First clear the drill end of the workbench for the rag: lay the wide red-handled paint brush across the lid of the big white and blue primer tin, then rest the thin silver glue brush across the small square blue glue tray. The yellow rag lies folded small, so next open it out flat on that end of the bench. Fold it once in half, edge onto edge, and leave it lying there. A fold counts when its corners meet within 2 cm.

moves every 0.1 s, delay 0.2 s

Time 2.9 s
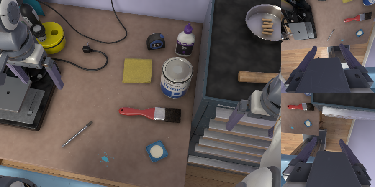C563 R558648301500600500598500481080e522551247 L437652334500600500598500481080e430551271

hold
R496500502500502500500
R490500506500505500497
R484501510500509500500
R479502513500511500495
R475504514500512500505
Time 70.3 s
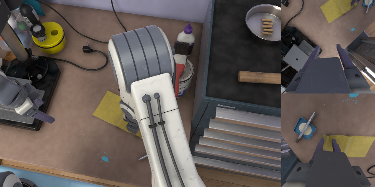C563 R495727328502600504413500550028e498592311 L428688330517598513560500420059e423559292

Re503502490 Le504510480
Re504502489 Le505512478
Re504503487 Le505514476
Re505504485 Le505517474
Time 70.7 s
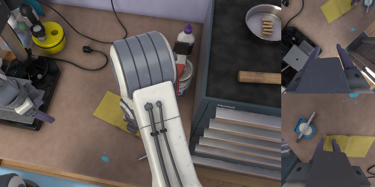C563 R495727328502600504413500550028e499592307 L428688330517598513560500420059e424562285

Re505505484 Le505519474
Re506505483 Le505520473
Re506506482 Le505521474
Re506507482 L500499500e505523475
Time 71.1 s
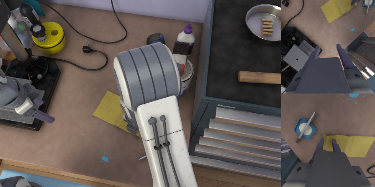C563 R495727328502600504413500550028e501594302 L428688330517598513560500420059e426568277

Re506508481 Le505523476
Re506508481 Le505524477
Re506509481 Le504525479
Re506510481 Le504525480
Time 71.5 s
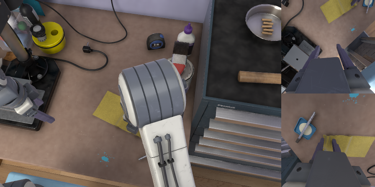C563 R495727328502600504413500550028e503597296 L428687330517598513560500420059e427576268

Re506511481 Le504526482
Re506512481 Le504526483
Re506512481 Le503526484
Re506513481 Le503526485
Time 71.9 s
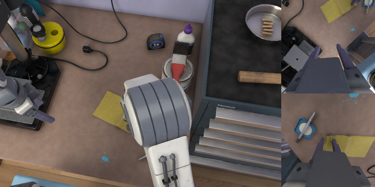C563 R495727328502600504413500550028e505600289 L428687330517598513560500420059e429585262

Re506514481 L500501499e503527486
Re506514482 Le502526488
Re505513485 Le502522490
Re504511488 Le501518493
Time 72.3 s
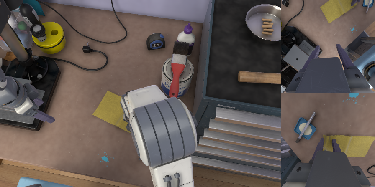C563 R495727328502600504413500550028e507603285 L428687330517598513560500420059e429591258

R500501500e503509491 Le501515495
L500501500
Re502506495 Le501509497
hold
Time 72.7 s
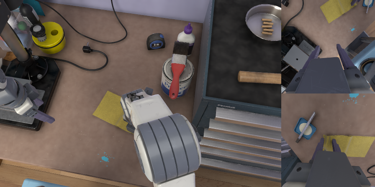C563 R495727328502600504413500550028e508608279 L428688330517598513560500420059e430599254

hold
hold
hold
L504504502499498500497
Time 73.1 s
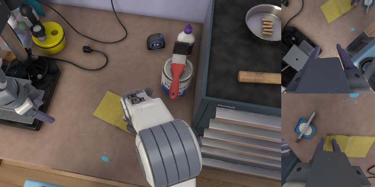C563 R495727328502600504413500550028e509609278 L428688330517598513560500420059e430601254

L509507503499496501505
L513511505499495502500
L516513505499494502495
L517516507498493502500
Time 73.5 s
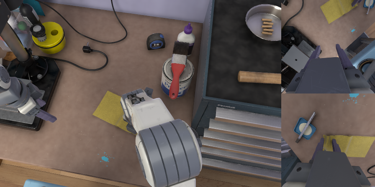C563 R495727328502600504413500550028e509609278 L430690331516598513563500422054e430600255

L518518508498492502497
L519520508497492503500
L520522507497492503496
L521523507497492503500
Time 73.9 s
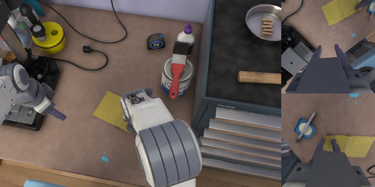C563 R495727328502600504413500550028e509609278 L436695333512599511569500428046e429600260

L521524507498492502497
L521524507498491502500
L520524507497491502497
L520524507497492502500
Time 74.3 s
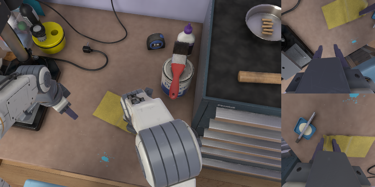C563 R495727328502600504413500550028e509609278 L443704336508599509576500435039e430601269

L519525507497492502500
L518525507497492502500
L516525507497493502496
L515524506497493502500
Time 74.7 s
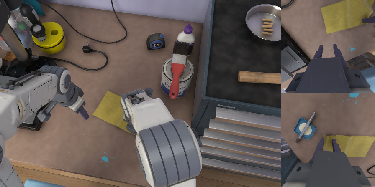C563 R495727328502600504413500550028e509609278 L449712338504600506582500443036e433602279

L514524505498494502500
L513523504498494501500
L511522504498495501500
L510519503498495501500
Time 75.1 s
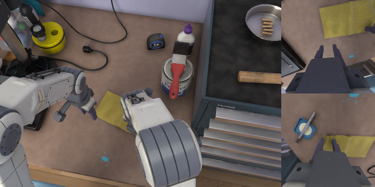C563 R495727328502600504413500550028e509609278 L454720340501600503586500449032e438605288

L508516502498496501503
L505511501
L503506501500499500495
hold
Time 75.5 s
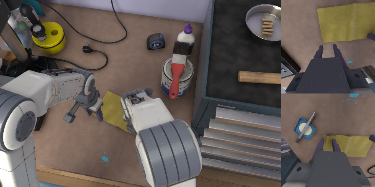C563 R495727328502600504413500550028e509609278 L457726341500600500589500454035e441608294

L500500500500500500500
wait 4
L500501500
L500502501
L500503501
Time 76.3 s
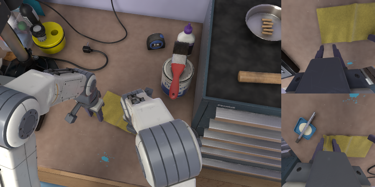C563 R495727328502600504413500550028e509609279 L457727341500600500589500454030e441608295

L500504501
L500504501
L500504501
L499504500
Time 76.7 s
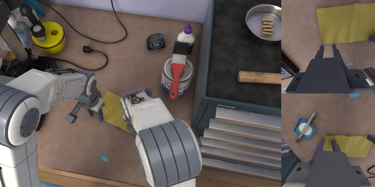C563 R495727328502600504413500550028e509609279 L457728341500600500589500454030e441609296

L499504500
L499504500
L500504500
L500504500
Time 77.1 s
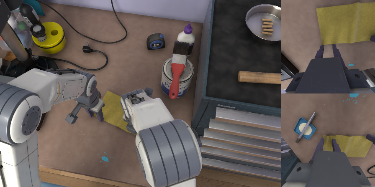C563 R495727328502600504413500550028e509609279 L457729341500600500589500454030e441609297

L500504500
L500504500
L500504500
L500504500
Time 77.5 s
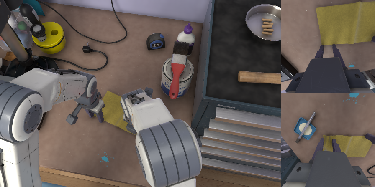C563 R495727328502600504413500550028e509609279 L457731341500600500589500454030e442610298

L500504500
L500500500
hold
hold
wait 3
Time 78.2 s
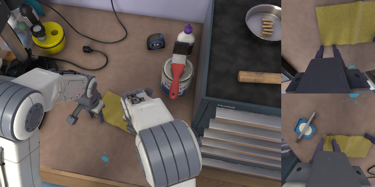C563 R495727328502600504413500550028e509609279 L457731341500600500589500454030e442610298

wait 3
L500500499
L499501498
L499501497
L498500496
L497500495
L497501495
L497501495
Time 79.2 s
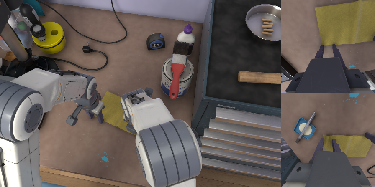C563 R495727328502600504413500550028e509609279 L457731340500600500589500454030e442610298

L497500495
L497500494500500500500
L497501494
L498501495
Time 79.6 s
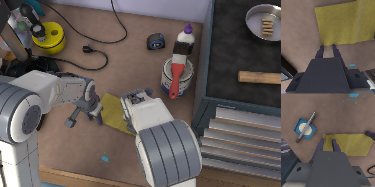C563 R495727328502600504413500550028e509609279 L456731339500600501589500454030e441609296

L498500496
L498500496
L498501497
L499501498
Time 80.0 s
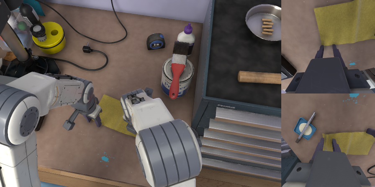C563 R495727328502600504413500550028e509609279 L455731337500600501589500454030e441609296

hold
hold
hold
hold
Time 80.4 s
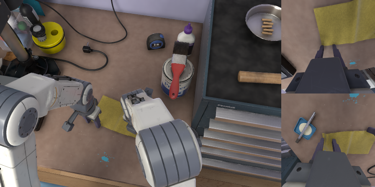C563 R495727328502600504413500550028e509609279 L455731336500600501589500454030e440608295

L500500500500500500496
L500500500500500500494
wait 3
L500500500500500500497
hold
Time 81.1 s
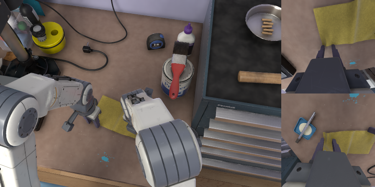C563 R495727328502600504413500550028e509609279 L455731336500600501589500454024e440608295

L500501500
L500501500500500500497
L500500500500500500495
L500500500500500500496
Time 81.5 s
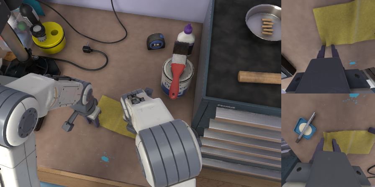C563 R495727328502600504413500550028e509609279 L455731336500600501589500454018e440608295

hold
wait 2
L499499499
L500498500
L501497502
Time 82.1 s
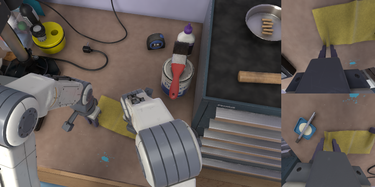C563 R495727328502600504413500550028e509609279 L455731336500600501589500454014e440608295

L502498504
L502499504
hold
hold
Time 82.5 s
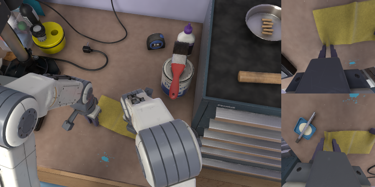C563 R495727328502600504413500550028e509609279 L455730337500600501589500454014e440608295

L500500500500500500495
hold
hold
hold
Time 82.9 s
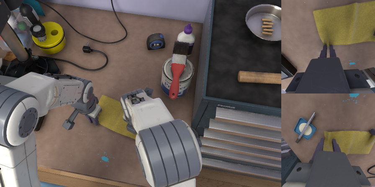C563 R495727328502600504413500550028e509609278 L455731338500600501589500454009e440608295

L500500500500500500497
hold
hold
hold
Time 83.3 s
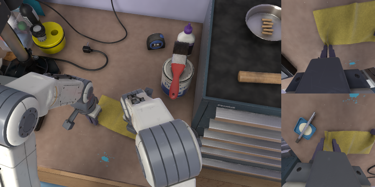C563 R495727328502600504413500550028e509609279 L455731338500600501589500454005e440608295

L500499500500500500497
hold
hold
hold
L500498500
